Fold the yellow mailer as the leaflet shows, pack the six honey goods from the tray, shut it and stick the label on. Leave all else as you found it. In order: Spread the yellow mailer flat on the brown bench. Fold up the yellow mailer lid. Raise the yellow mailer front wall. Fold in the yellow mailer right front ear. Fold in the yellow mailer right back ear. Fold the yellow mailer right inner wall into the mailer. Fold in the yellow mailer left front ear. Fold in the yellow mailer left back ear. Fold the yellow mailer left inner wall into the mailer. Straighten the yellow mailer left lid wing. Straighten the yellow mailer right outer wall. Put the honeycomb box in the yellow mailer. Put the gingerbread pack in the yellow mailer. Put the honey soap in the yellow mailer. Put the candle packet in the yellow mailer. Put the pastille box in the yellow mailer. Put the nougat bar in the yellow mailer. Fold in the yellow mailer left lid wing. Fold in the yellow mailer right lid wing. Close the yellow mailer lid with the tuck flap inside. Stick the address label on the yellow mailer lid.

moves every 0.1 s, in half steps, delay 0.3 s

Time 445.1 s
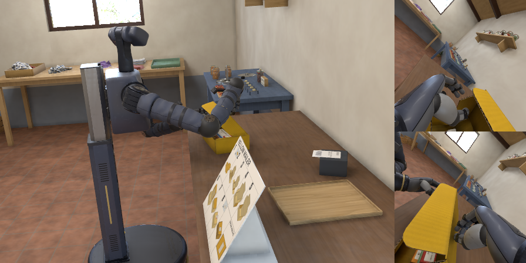C518 R533637749499597524492476597003t515538625i521556626m504556626r488556622l472559610e504624649 L501648787597504523522502403032t515476624i524430625m506430625r490460566l479461559e416674812

L470478483498504513500
R498502499 L491466478497508525500
R495504497 L500464473495510529500
R493508497 L502470472495508529500
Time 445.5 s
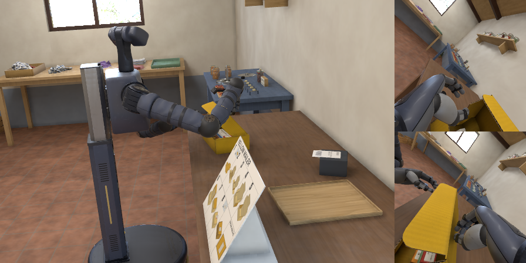C518 R533638749499597524492476597003t515538624i521556626m504556626r488556622l472559610e504624649 L489648784597506522522502402032t515476624i524430625m506430625r490460566l479461559e411675811

R488510497t503499501 L503478470497508530500
R487512496 L508484466497510530500
R484514497 L520488463495510529500e530506424
R482518496 L533492460495510529500e529502408
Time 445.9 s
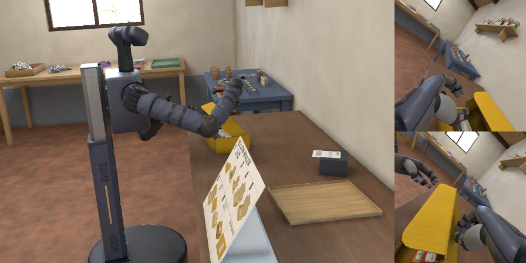C518 R532638749499597524492476597003t515538624i521556626m504556626r488556622l472559610e503625647 L489642779595527515515503401032t515476624i524430625m506430625r490460566l479461559e417677800

R482518496 L542494454495508529500e535496401
R485516495 L542494456497508525500e536490413
Rt502498500 L527496473497506514500e520492450
hold
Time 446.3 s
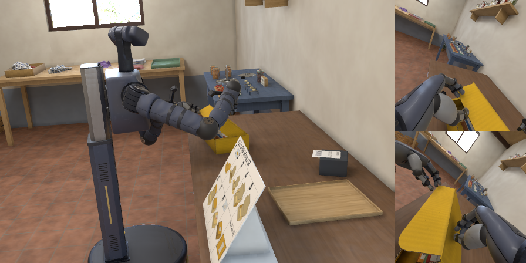C518 R528642748499597524492476597003t515538625i521556626m504556626r488556622l472559610e502627645 L494640770587548507507502400032t515476624i524430625m506430625r490460566l479461559e424678781

hold
hold
L504514500502500496500t500495500i500504500m500505500e496502522
R499500497500502500500 L511526501502500492500e493504541
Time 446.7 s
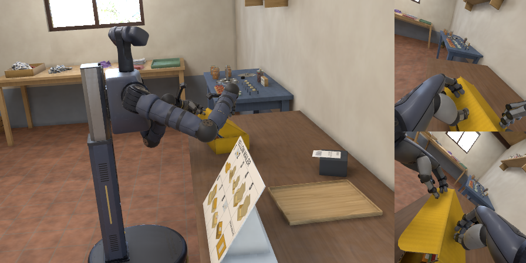C518 R527643747499597524492476597003t515538624i521556626m504556626r488556622l472559610e501627644 L498640765583556504504500400032t515476624i524430625m506430625r490460566l479461559e427677775

Rt502498501 L509526504500500491500i500504500m500505500e484506532
L505522503t500496500i500504500m500505500e475508510
L506518501500502496500t500496500i500504500m500505500e470506499
Rt500499500 L506518501500500496500i500504500m500504500e470506499
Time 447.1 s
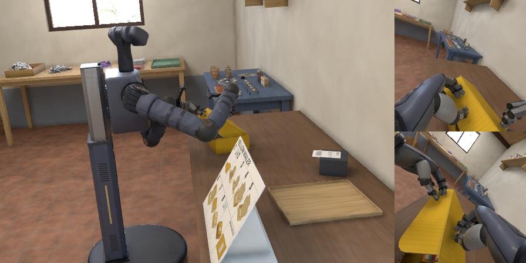C518 R527643747499597524493476597003t516538624i521556626m504556626r488556622l472559610e501627644 L500643765585553504504501400024t515472624i524433625m506434625r490460566l479461559e425678780

L506520501501500494500t500496500i500504500m500504500
R500502500t499500500 L507522503500500491500t500496500i500504500m500504501
Rt499501500 L509520504500500491500t500496500i500504500
R498504499 L510518503500500491500t500496500i500504500
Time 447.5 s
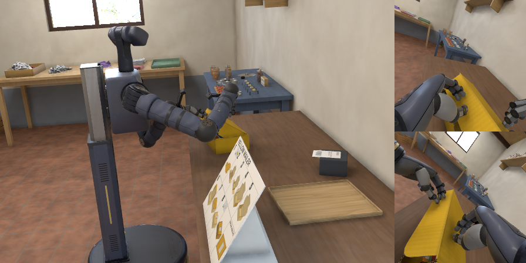C518 R527643747499597524493476597005t517536625i521556626m504556626r488556622l472559610e501627644 L501647766587550504504501400014t515468624i524438625m506440624r490460566l479461559e419679781

R498504499t499501500 L511518501500500491500t500496499i500501500m500502499r500500499
R498504499t500501500 L506516501500502491500t501486495i499506498m500507497r500500498l500499498
R498504499 L504512500499502493500t503477490i498510496m499512494r500500497l501500497
L504508500500500496500t503477490i498510496m499511494r500500497l501500497
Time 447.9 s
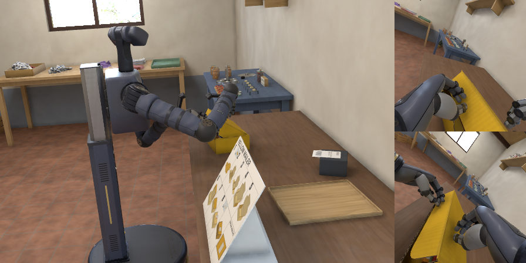C518 R526644747499597524493476597003t515537625i521556626m504556626r488556622l472559610e501627644 L503651766590543504504501400005t515464624i524443625m506444625r490460566l479461559e416679785

L504504500t502484492m499508496r500500497l501500497
R500502500 Lt502486494i498507497m500506497r500500497
Lt499509504i500498502m501494503r500500502l500500502
Rt501499500 L502500501500500500500r500500504l500501503
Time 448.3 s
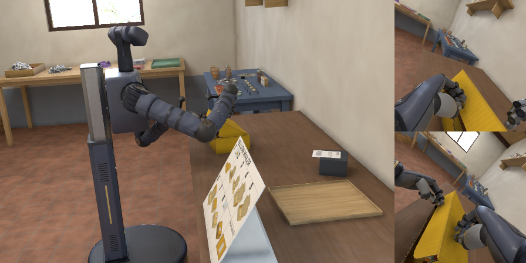C518 R526644747499597524493476597002t514538625i521556626m504556626r488556622l472559610e501628643 L503653766592539504504501400000t516453621i523447624m505450623r490460563l479461556e414679786

Rt501499499
Li501497501l500500502
R498502504 Lt500501500r500500501
Li501496501
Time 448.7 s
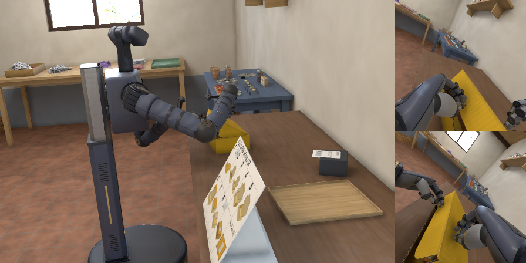C518 R526644747499597524493476597002t514539624i521556626m504556626r488556622l472559610e501628643 L503653766592539504504501400000t515460624i523447625m506445625r490460565l479461558e414679787

Li501496501
Rt502499501 Li501495501
hold
hold
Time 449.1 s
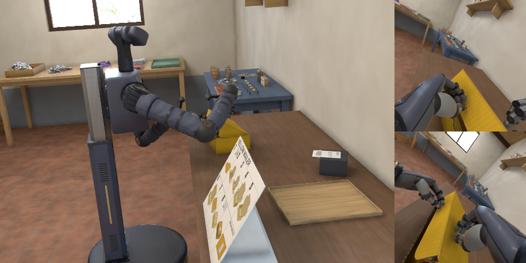C518 R526644747499597524493476597003t514538624i521556626m504556626r488556622l472559610e501628644 L503653766592539504504501400002t515462625i523446625m506444626r490460566l479461559e414679787

R499506502t503499501 L504506502501500494500i501495502
R499508502 L505512503501500489500
R497510501t503499501 L505514504500500487500
R496508498 L504514502500500487500i501498501
R495508496 L504514500501500485500
R496508498 L504514500500500487500i501499500
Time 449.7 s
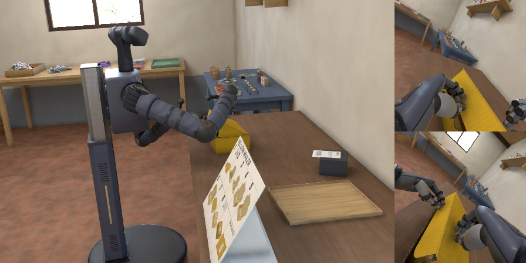C518 R526645747499597524493476597003t515538624i521556626m504556626r488556622l472559610e500628644 L504654767594534504504501400004t515462625i524442626m506444626r490460566l479461559e412679789

R496508498 L504512500501500489500
R496508500t502497501 L503510499501500489500i500500499
L503506499
R498504499 Li500501500
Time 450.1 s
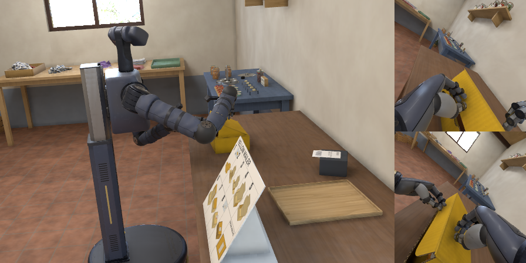C518 R525646747499597524493476597002t515539624i521556626m504556626r488556622l472559610e500629643 L504657767597524504504501400004t515462625i525442626m506444626r490460566l479461559e410679792

Rt503497501
Li499501501
Rt503496501
Li499501500
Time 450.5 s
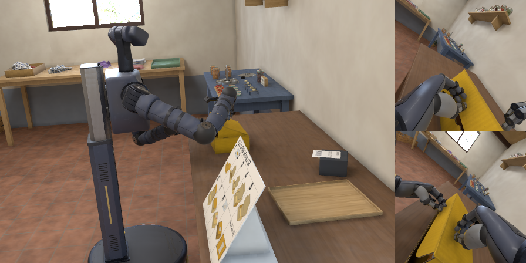C518 R524647747499597524493476597002t515539624i521556626m504556626r488556622l472559610e500629643 L504658767598520504504501400003t515462624i524443625m506444625r490460566l479461559e409679793

Rt502496500
R500502500
R496508498 L504502502
R495514497t501497501 L504504502
R492516498 Li501500500
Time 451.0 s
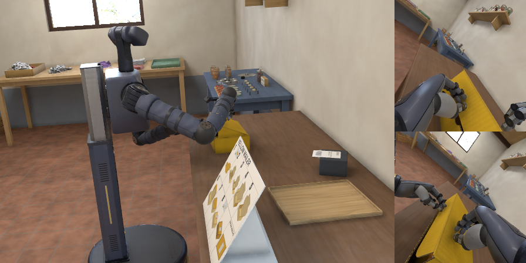C518 R524647747499597524493476597003t516538624i521556626m504556626r488556622l472559610e499629642 L504658767598520504504501400003t515462625i523444626m506444626r490460566l479461559e409679793

R494516499 L501500498i501499500
R494516499t501497501 Li501498500
R494516499 L496496500
R496516500 L487492500i501497501e497500505
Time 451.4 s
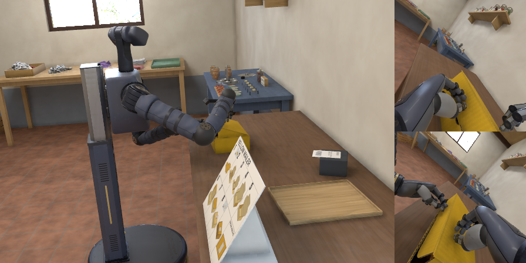C518 R523650747499597524493476597003t515537624i521556626m504556626r488556622l472559610e499630642 L504659767598521504504501400002t515462625i523446625m506444625r490460566l479461559e409679793

R496518500 L477488498
R494520499 L471486495
R495522497t501498501 L467486495i499501500
R496522498 L469484496
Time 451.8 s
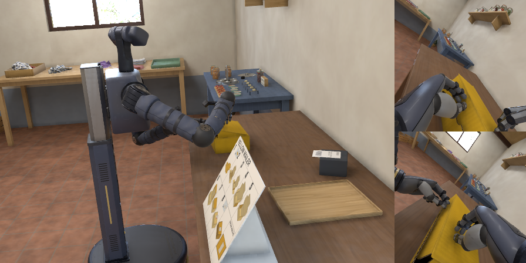C518 R522653747499597524493476597004t515537624i521556626m504556626r488556622l472559610e498632641 L502657766598521504504501400003t515462625i524443626m506444626r490460566l479461559e408679794

R498520499t501498501 L471484495
R498520499 L478488496
R498520499 L481490498
R500518500 L486492497
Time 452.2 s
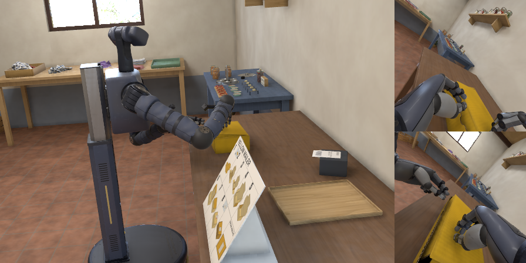C518 R521657746499597524493476597003t515537625i521556626m504556626r488556622l472559610e496634641 L495654765598521504504501400003t515462625i523444626m506444626r490460566l479461559e404679793

R500514500 L492494498
R498510499 L496496498
R498508499
hold
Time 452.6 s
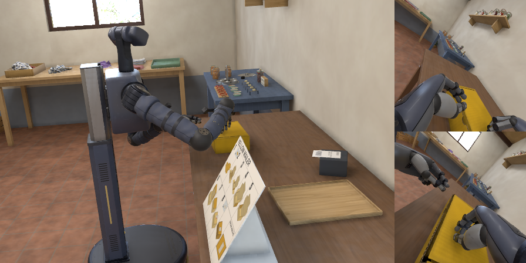C518 R521661746499597524493476597003t516537625i521556626m504556626r488556622l472559610e495635640 L492652765598521504504501400003t515462625i523444626m506444626r490460566l479461559e402679792

R500502500
Rt500499500 L500500500
hold
R500496500 L501500503t500507500i500494500m500494500
R500482500500502500500 L501500512t500515500i500485500m500486500e505498513
R504464497503506499500 L502500523t500522500i500482500m500478500
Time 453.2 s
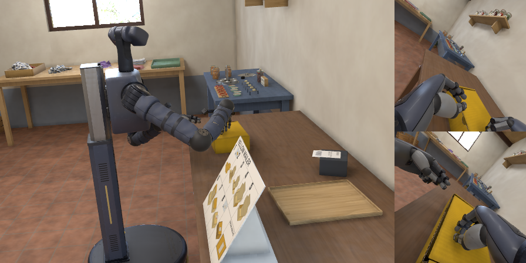C518 R521662746499597524493476597003t516538625i521556626m504556626r488556622l472559610e495636640 L492652765598521504504501400003t515462625i523444626m506444626r490460566l479461559e402680792

R507452495504508497500t500501500 L506500534t500526500i500476500m500476500
R515452487506510496500 L508502544499498502500t500527500i500473500m500474500
R531468477510512494500 L509502555t500527499i500471499m500473500
R547486467515516492500 L509502560501498503500t500521498i500479498m500479499
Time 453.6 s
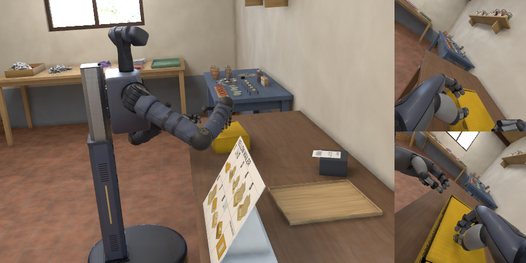C518 R521655745500597525496475597004t515537625i521556626m504556626r488556622l472559610e496633639 L492652769598521504504501400044t515483625i523425626m506423626r490460566l479461559e402679797

R554500462518518491500 L508500562501498503500m500488499e495486551
R556502458518518491500 L508500562i500496499e497484552
R554502457517518488500 L508502562499498502500e493482550
R554502457517520488500 L508502562499496502500e491480547
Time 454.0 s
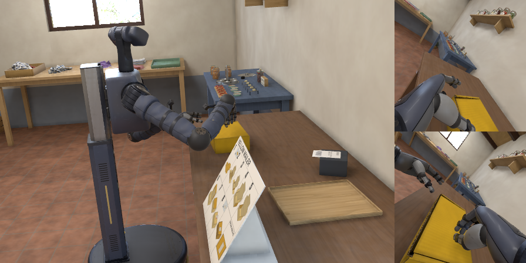C518 R531651739509594534505465594003t516538625i521556626m504556626r488556622l472559610e492633632 L494652782597522506505501400096t515511623i523396624m506395625r490460566l479461559e400677806

R552502456517520488500 L508502562501496503500
R550502457515520487500 L508502562501498503500
R548502461515520487500 L505502563499498502500
R547502463514520489500 L503502562499498502500e485474548
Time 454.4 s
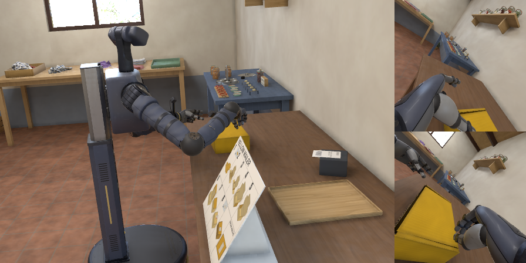C518 R543651730522587544515453587003t516538625i521556626m504556626r488556622l472559610e485635625 L496653795597523507507501400096t515512623i524394624m506394625r490460566l479461559e399672817

R544504464514520489500 L503500563501498503500e487470549
R542506465514520489500 L503500563501498503500e484468546
R540506464514522489500 L501500563499496502500e482466542
R539504466512522488500 L500500560e482464542
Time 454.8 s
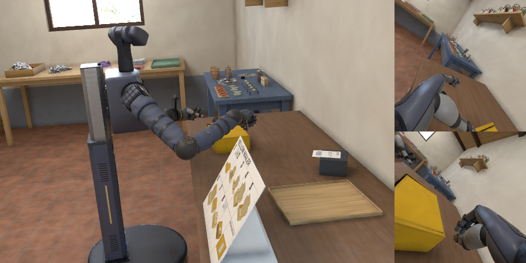C518 R554651722536580548523442578003t516538625i521556626m504556626r488556622l472559610e480637621 L497653809596525508508501400096t515512623i524394624m506394625r490460566l479461559e395666827

R535506470512520490500 L497498556499498502500e479468534
R530508475511518492500 L498498550e474480516
R524508478508516493500 L498498541501498503500e476490504
R519506483505514494500 L497500530e484494501
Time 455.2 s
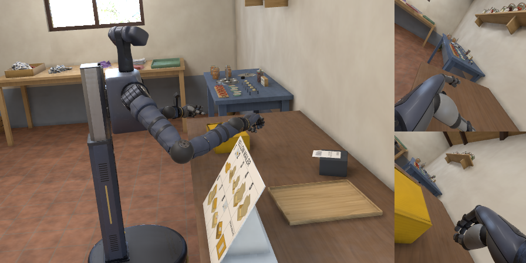C518 R562652715550571549529433568003t516538625i521556626m504556626r488556622l472559610e476640619 L498653822596526510510501400096t515512623i524394624m506394625r490460566l479461559e391659836

R512504488504510495500 L498500519e487498498
R508500493 L498500513e491502496
R504498497501502498500 Le495502496
L499500502
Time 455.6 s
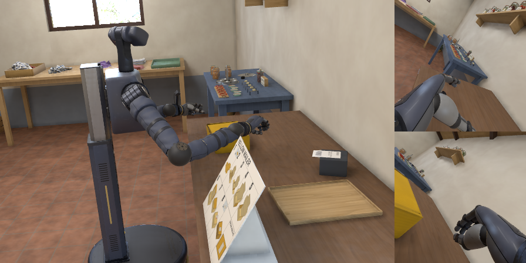C518 R567653711558567547533428561003t516538625i521556626m504556626r488556622l472559610e474642619 L497653829596527510510501401096t515512623i524394624m506394625r490460566l479461559e387657837

hold
hold
R502500501
R506496501504502497500
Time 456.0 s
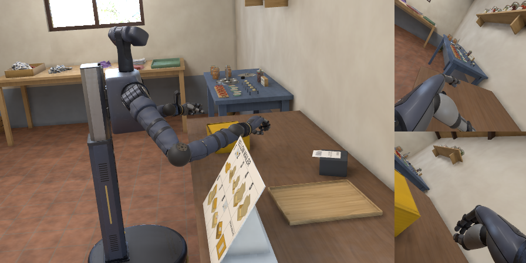C518 R567653711559566547533428561003t516538625i521556626m504556626r488556622l472559610e474642619 L497653830596527510511501401096t515512623i524394624m506394625r490460566l479461559e386657837

R519486498510506494500
R536476495515514487500
R552468490522522482500e508518524
R562466481527530477500e511518528
R571464463527540477500e512522535
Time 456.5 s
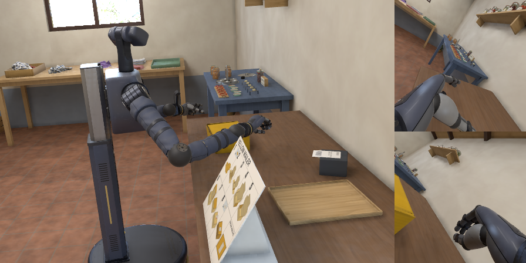C518 R572650710564560548532422554003t516538625i521556626m504556626r488556622l472559610e475644621 L497653830596527511511501401096t515512623i524394624m506394625r490460566l479461559e386657837

R577474446527550480500e511526541
R575490432526558484500e514526545
R567508421520564490500e513526546
R555526413516566499500e510524547
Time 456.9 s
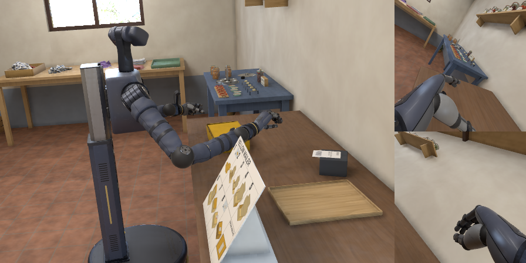C518 R588642703584540537530409528003t516538625i521556626m504556626r488556622l472559610e477648629 L497653830596527511511501401096t515512623i524394624m506394625r490460566l479461559e386657837

R540540413513566506500e509520545
R524550423510560512500e509518542
R511552436506552514500e508516537
R502546450502540514500e506512529
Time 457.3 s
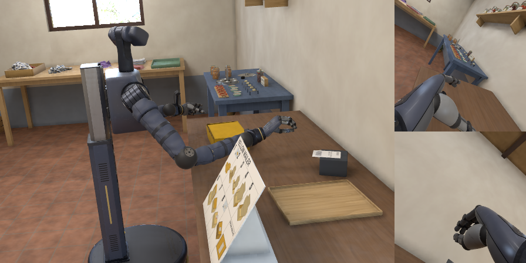C518 R600646683594535499535406500003t516538625i521556626m504556626r488556622l472559610e480653638 L497653830596527511511501401096t515512623i524394624m506394625r490460566l479461559e386657837

R500536469501528512500e505508522
R499520484501516507500e504504515
hold
R498500499
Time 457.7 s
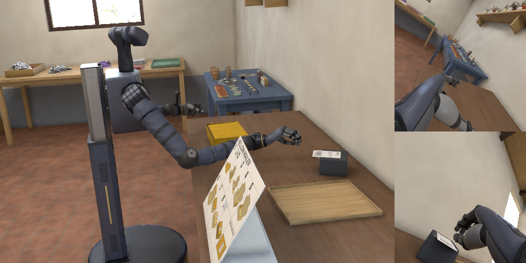C518 R601657671585544472542410486003t516538625i521556626m504556626r488556622l472559610e481655644 L497653830596527511511501401096t515512623i524394624m506394625r490460566l479461559e386657837

R498500499
hold
hold
hold
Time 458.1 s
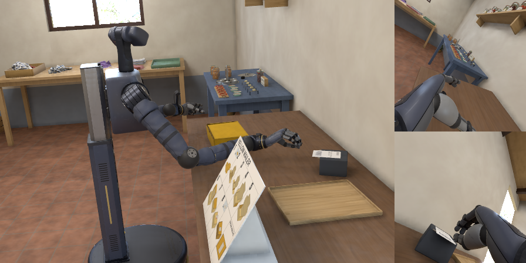C518 R601657670584545470543411485003t516538625i521556626m504556626r488556622l472559610e481656645 L497653830596527511511501401096t515512623i524394624m506394625r490460566l479461559e386657837

hold
R500498500
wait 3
Ri500501500
Rt499492501i500510502m500505501r500499499
Rt499476503i501528503m500519503r501488489l503494497
Rt499460500i502541500m501531503r502481469l508481482
Rt500460497i502533498m502540499r502486455l508480465
Rt501471496i501524496m502529498r501496461l503489458
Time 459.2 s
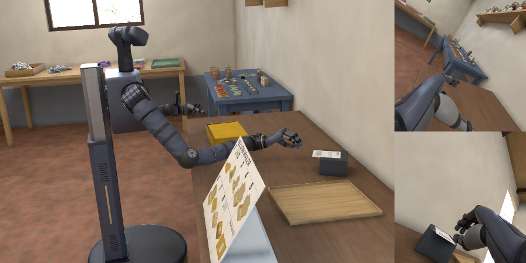C518 R601657670584545470543411485032t515523627i522574629m504568628r488548615l474555608e481656645 L497653830596527511511501401096t515512623i524394624m506394625r490460566l479461559e386657837

Ri501512497m502520497r500503477l500498471
Rr500503492l499502485
Rm500504499r500501496l500501496
R501502498t500505501i500491501m500495499l500501497
